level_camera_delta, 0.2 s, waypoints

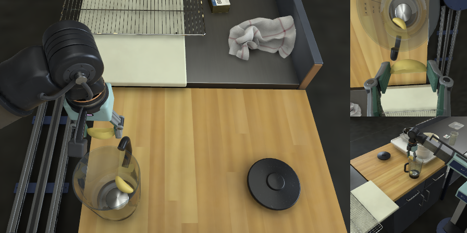R -127 540 278, -1 100 1, -100 -1 1, 60. Base. Camera 792, 4 86 50, 100 -5 0

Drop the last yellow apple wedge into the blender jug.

R509504435499500500488
